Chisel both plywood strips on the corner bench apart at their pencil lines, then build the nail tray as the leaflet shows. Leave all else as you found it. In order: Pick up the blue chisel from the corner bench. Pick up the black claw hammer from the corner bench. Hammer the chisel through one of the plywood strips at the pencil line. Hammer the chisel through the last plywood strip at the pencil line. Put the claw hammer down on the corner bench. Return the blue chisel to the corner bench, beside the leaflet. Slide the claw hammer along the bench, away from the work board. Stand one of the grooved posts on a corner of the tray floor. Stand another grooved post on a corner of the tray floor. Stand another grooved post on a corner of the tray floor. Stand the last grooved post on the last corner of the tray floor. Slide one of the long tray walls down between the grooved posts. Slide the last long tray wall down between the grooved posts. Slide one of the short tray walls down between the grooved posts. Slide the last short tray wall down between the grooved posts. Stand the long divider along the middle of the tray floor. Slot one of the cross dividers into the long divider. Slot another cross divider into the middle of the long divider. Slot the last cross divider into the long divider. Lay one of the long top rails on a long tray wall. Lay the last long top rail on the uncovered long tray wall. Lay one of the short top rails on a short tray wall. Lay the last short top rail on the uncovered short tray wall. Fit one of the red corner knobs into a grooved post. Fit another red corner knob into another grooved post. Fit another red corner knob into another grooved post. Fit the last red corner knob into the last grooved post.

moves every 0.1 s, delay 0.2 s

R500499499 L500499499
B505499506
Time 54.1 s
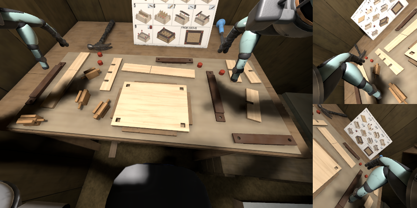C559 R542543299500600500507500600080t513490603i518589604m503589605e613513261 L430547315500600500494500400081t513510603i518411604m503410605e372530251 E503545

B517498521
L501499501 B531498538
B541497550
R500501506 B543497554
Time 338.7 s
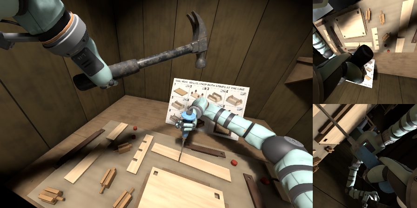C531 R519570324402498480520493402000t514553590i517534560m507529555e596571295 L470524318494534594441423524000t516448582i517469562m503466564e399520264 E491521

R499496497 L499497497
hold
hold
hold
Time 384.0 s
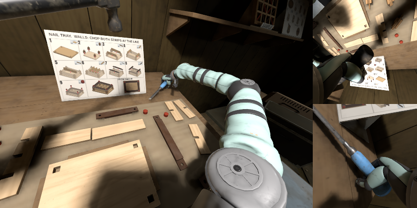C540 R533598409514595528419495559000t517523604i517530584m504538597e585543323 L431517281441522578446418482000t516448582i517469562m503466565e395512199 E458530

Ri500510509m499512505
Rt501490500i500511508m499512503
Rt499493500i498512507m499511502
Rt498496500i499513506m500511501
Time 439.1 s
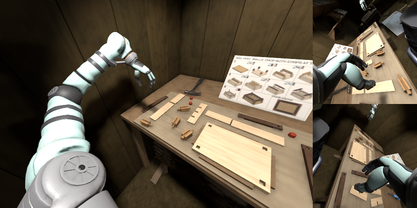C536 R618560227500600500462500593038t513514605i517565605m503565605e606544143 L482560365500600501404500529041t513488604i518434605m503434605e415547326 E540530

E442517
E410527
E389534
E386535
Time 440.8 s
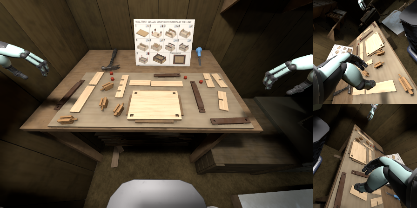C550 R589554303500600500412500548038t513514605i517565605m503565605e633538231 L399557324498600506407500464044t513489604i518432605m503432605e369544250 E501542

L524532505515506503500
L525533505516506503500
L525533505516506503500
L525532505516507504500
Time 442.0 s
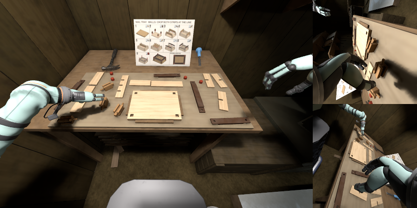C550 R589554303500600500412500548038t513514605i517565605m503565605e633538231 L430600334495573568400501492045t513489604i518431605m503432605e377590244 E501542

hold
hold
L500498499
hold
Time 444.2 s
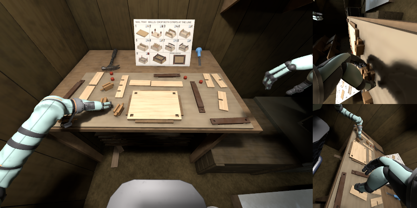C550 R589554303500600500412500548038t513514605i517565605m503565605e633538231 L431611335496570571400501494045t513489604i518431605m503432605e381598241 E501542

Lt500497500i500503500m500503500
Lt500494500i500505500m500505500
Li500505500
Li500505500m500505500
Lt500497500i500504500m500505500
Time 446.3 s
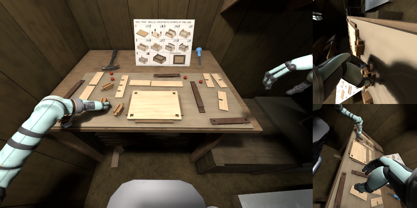C550 R589554303500600500412500548038t513514605i517565605m503565605e633538231 L431609335496571571400501494022t513479604i518444605m503444605e381597241 E501542

L513470497494500500500
L524473496489501499500t500493499
L532478496485501499500
L536482495483501499500t500491498i500506499e507476542
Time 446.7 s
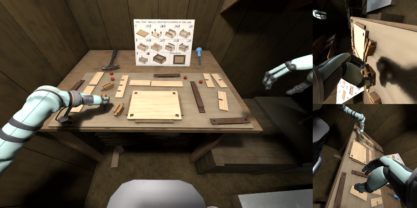C550 R589554303500600500412500548038t513514605i517565605m503565605e633538231 L437599334496577564400500494023t514480604i517444605m503445605e378588250 E501542

L537483494482501499500t500490498m501504499e512479542
L537485494482501499500i500507498
L537488494482501499500m500505498
L538491494481501499500m500505498
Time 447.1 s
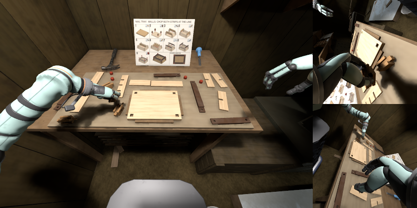C550 R589554303500600500412500548038t513514605i517565605m503565605e633538231 L455592331497592538400499495022t513479604i517444605m504444606e382577267 E501542

L537493495482502499500
L537495495482502499500
L537497495482501499500
L537497495482500499500
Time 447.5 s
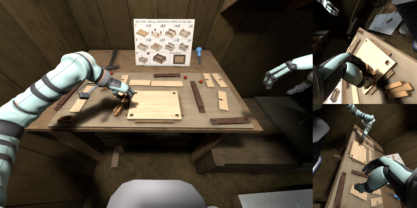C550 R589554303500600500412500548038t513514605i517565605m503565605e633538231 L470591328498599514400498497022t513479604i517444605m503445606e393571282 E501542

L537497494483500499500
L536497494483501499500
L536497495483501499500
L536497495482501499500
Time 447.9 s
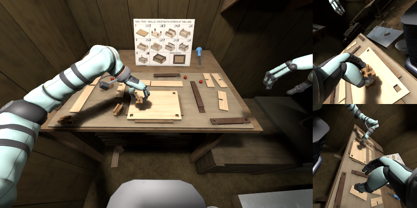C550 R589554303500600500412500548038t513514605i517565605m503565605e633538231 L486590325498599487400498498022t513479604i517444605m503445606e407567293 E501542

L537497494482500498500t500491498i500505499
L537498494483500499500t500492498
L536499495483501499500t500491498
L536499495483501499500t500490498i500507498
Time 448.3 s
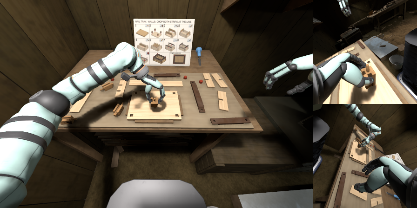C550 R589554303500600500412500548038t513514605i517565605m503565605e633538231 L503590322499592460400498500022t513479604i518444605m503445606e423566300 E501542

L536499494483500499500
L533502494484500499500t501490498
L529505495486500499500i500506498e541509497
L520508496491500499500e532513495
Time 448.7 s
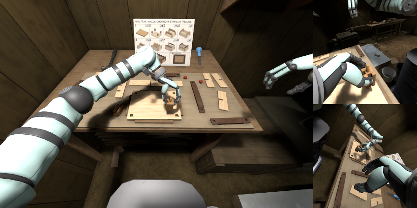C550 R589554303500600500412500548038t513514605i517565605m503565605e633538231 L521590319498576435400499502022t512479604i518445605m503445606e442565302 E501542

L510512497495500499500e519510495
L503510498t501492498i499505499e509506496
L499505498t501493498i499504499m500504498
L498502498t501494499
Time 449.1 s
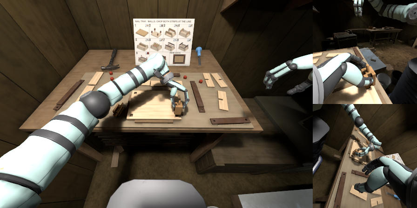C550 R589554303500600500412500548038t513514605i517565605m503565605e633538231 L525594318499571429400500502022t512479604i518445605m503445606e451570300 E501542

Li500504499
hold
Lt501493499m500503499
L499498499
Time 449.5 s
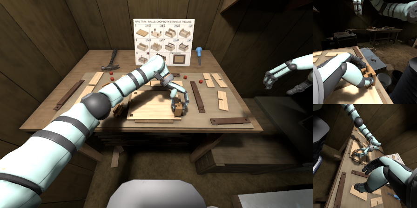C550 R589554303500600500412500548038t513514605i517565605m503565605e633538231 L525595318499571430400500502023t512480604i518444605m503445605e451570300 E501542

hold
L499498499501500500500
L500500498503500499500
L500502497505501497500
L499502497
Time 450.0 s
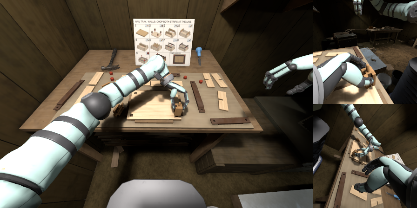C550 R589554303500600500412500548038t513514605i517565605m503565605e633538231 L525596318499572431400501502023t513479604i518444605m503445605e451571300 E501542

L499502498
L499503498
L499504498
L499504499
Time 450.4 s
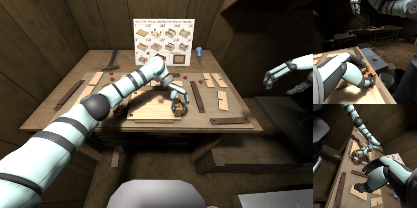C550 R589554303500600500412500548038t513514605i517565605m503565605e633538231 L526597318500574433400503503023t513479604i518444605m503445605e450572299 E501542

L499504499
L499504498
L499504498
L498502499
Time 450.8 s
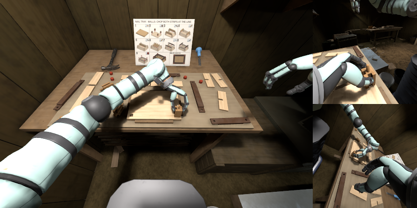C550 R589554303500600500412500548038t513514605i517565605m503565605e633538231 L526600318500574433400503503023t513480604i518444605m503445605e450573299 E501542

hold
Lt500492498i500505499m500504499
Lt500491498
Lt500490498i500506499m500505499
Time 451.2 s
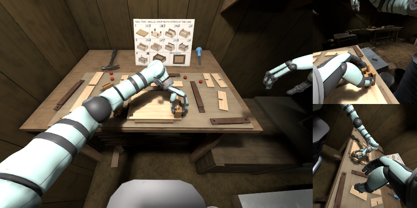C550 R589554303500600500412500548038t513514605i517565605m503565605e633538231 L526601318500574433400503503022t513479604i518444605m503445605e450574299 E501542

hold
L499498499
hold
hold
hold
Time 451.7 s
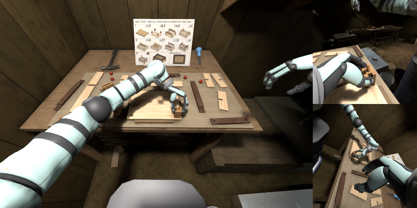C550 R589554303500600500412500548038t513514605i517565605m503565605e633538231 L526600318500574433400503503022t513479604i518444605m503445606e450574299 E501542

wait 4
Li499506498m501505498
Lt500496499i500503499m500502499
Lt500501500i500499500m499500500
Lm500499500
Lt500501500i500498500m500498500
Lt500502500i500498500m500497500
Lt500503500i500496500m500496500
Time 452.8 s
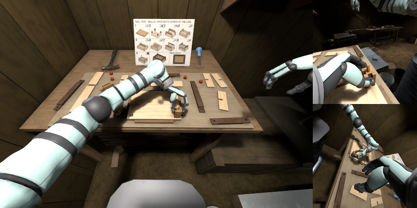C550 R589554303500600500412500548038t513514605i517565605m503565605e633538231 L526600318500574433400503503026t513481604i518443605m503443606e450574299 E501542

Lt500510500i500491500m500490500
Lt500508500m500492499
Lt500504500
hold
hold
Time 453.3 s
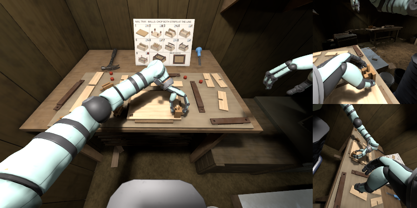C550 R589554303500600500412500548038t513514605i517565605m503565605e633538231 L526600318500574433400503503042t512489604i518434605m503434605e450574299 E501542

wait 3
L499495498
L499491498
L497483499501500500500
L496473498
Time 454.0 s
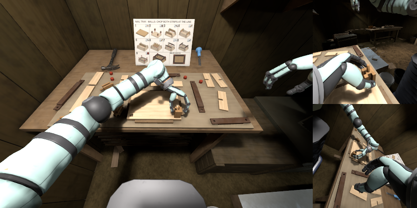C550 R589554303500600500412500548038t513514605i517565605m503565605e633538231 L526599318500574433400503503042t512488604i518433605m503433605e450573299 E501542

L489469498502497502500
L479470497505494505500
L470479496507492508500
L464489496508489510500
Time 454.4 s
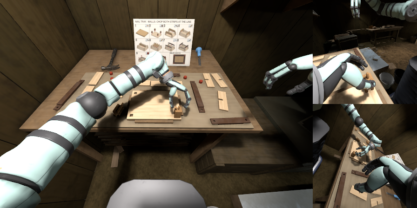C550 R589554303500600500412500548038t513514605i517565605m503565605e633538231 L522589318500577436400500500042t512488604i518433605m503433605e442568301 E501542

L461497496509488511500
L461501497509489511500
L462503497509489511500
L461505497509488511500
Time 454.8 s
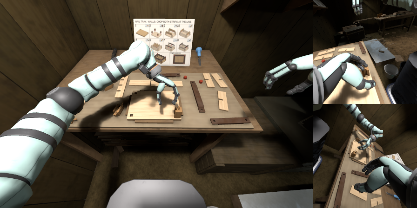C550 R589554303500600500412500548038t513514605i517565605m503565605e633538231 L507585317498585447403487482042t512488604i518433605m503433605e423564300 E501542

L461505496509488511500
L461504497509489511500
L462504497509489511500
L462504497509489511500
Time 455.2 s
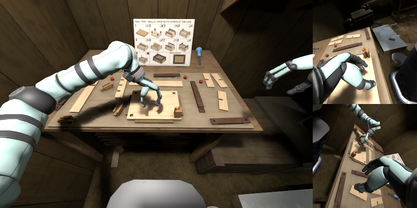C550 R589554303500600500412500548038t513514605i517565605m503565605e633538231 L488588316491591460412474460042t512488604i518433605m503433605e406559295 E501542

L462504497510489511500
L462504496510488511500
L462505496509488512500
L462505497509489512500e480492483
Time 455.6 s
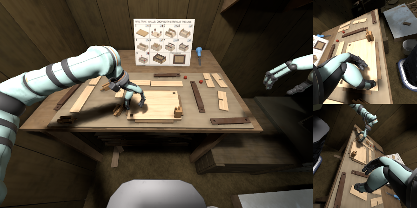C550 R589554303500600500412500548038t513514605i517565605m503565605e633538231 L473591316484594471424469443042t512488604i518433605m503433605e394553287 E501542

L462505497509489511500
L463505497509489511500
L463505497509488511500
L462504497510488511500
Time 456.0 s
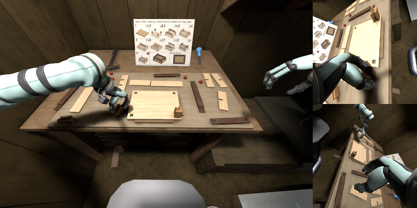C550 R589554303500600500412500548038t513514605i517565605m503565605e633538231 L457594315472594480441467426042t512488604i518433605m503433605e385549279 E501542

L462505497510488512500
L463505497509488512500
L463505497509489511500
L462505498510489511500
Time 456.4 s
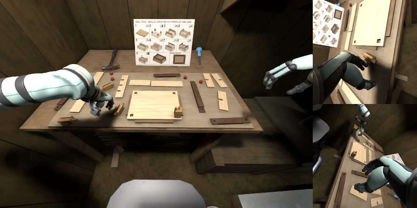C550 R589554303500600500412500548038t513514605i517565605m503565605e633538231 L438597315458590489464472411042t512488604i518433605m503433605e379545271 E501542

L462505498510488512500
L463506497509488512500
L463506497510488511500
L463506497510488511500
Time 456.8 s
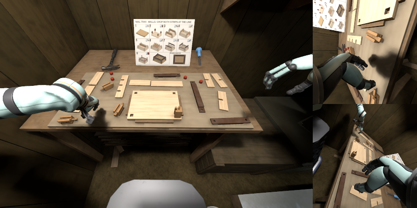C550 R589554303500600500412500548038t513514605i517565605m503565605e633538231 L423599315447584493482480404042t512488604i518433605m503433605e374544264 E501542

L463505498509489511500
L465505498509489511500
L471505498507491509500
L481503499505494506500
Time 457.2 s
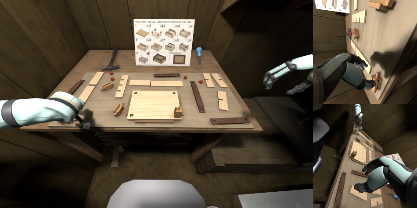C550 R589554303500600500412500548038t513514605i517565605m503565605e633538231 L406601314435576494501493400042t512488604i518433605m503433605e372545258 E501542

L490501499503497504500
hold
L499498499
hold
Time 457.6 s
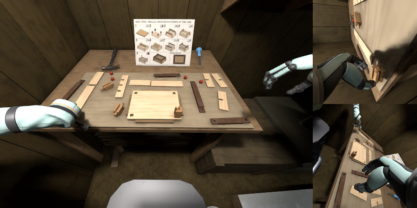C550 R589554303500600500412500548038t513514605i517565605m503565605e633538231 L399603314430571494509500400042t512488604i518433605m503433605e371546257 E501542

hold
L500501499
L500509499
L500516498
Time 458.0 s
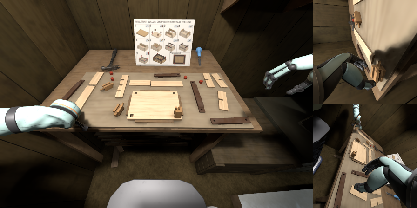C550 R589554303500600500412500548038t513514605i517565605m503565605e633538231 L399603314430571494509500400042t512488604i518433605m503433605e371546257 E501542

L501517498500499500500
L500513499
L500506499
hold
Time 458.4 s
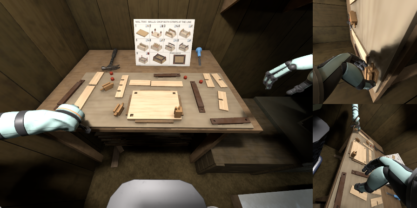C550 R589554303500600500412500548038t513514605i517565605m503565605e633538231 L399609314429571493510500401042t512488604i518433605m503433605e372550259 E501542

hold
hold
Lt500495500i500505500m501505500
hold
Lt500495500i500505500
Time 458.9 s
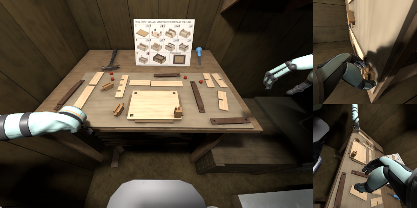C550 R589554303500600500412500548038t513514605i517565605m503565605e633538231 L399611314430571493510500401042t512488604i518433605m503433605e372551259 E501542

Lt500496500i500505500m500505500
Lt500496500i500505500
Lt500496500i500505500m500504500
Lt500496500i500505500m500504500
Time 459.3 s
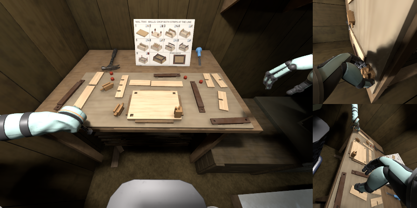C550 R589554303500600500412500548038t513514605i517565605m503565605e633538231 L399610314430571493510500401030t513483604i518440605m504439605e372551259 E501542

Lt500496500i500506500m500504500
Lt500501500i499500500m500502500
Lt501496499i499503499m500500499
Lt501491498i499505498m500501499
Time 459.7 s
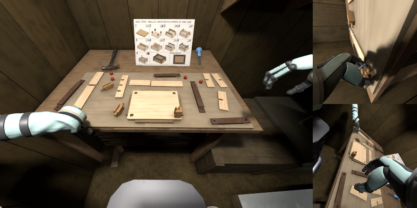C550 R589554303500600500412500548038t513514605i517565605m503565605e633538231 L399610314430571493510500401025t512481605i518444606m504443605e372551259 E501542

Lt501487497i500507498m500502499
Lt501489497i500507498
Lt501490498i500508498m500503499
Lm500504499
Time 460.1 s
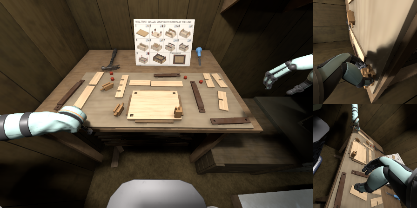C550 R589554303500600500412500548038t513514605i517565605m503565605e633538231 L399610314430571493510500401023t512478604i518444605m504443605e372551259 E501542

L500495499
L500488499
L504480501500500498500
L513473504500501495500
